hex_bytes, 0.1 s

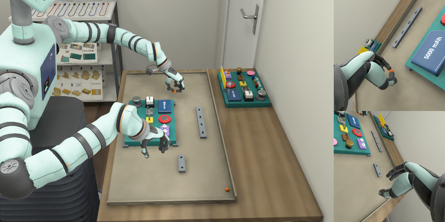R -46 722 780, 0 100 0, 84 0 54, 39, tips 12 14 105, 18 65 106, 4 65 105. L 29 823 1269, 0 100 0, -97 -1 24, 2, tips 15 -28 91, 15 -48 92, 5 -38 54. Base. Camera 1670, -1 59 81, 100 1 0

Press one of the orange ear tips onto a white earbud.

8008008008008008008538008008008008008008008008008D47EB7E7800800800FEE800800800800800800800800800800800800
